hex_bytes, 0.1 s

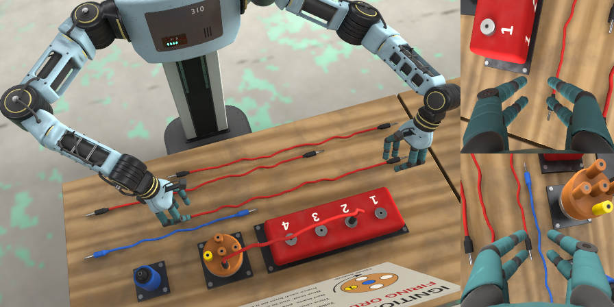R -194 973 329, 39 91 -12, 8 -17 -98, 30, tips 18 -23 131, 19 23 131, -19 23 131, -19 -23 131. L 412 986 471, -27 92 -30, -44 17 88, 30, tips 19 23 131, 19 -23 131, -19 -23 131, -19 23 131. Base. Camera 1878, -5 89 46, 100 6 0

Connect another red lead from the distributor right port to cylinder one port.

7D97DA86E86673F7C2BA780080080080080080080080080080080080079C84D83379A755844BA8800800800800800800800800800800800800800800800
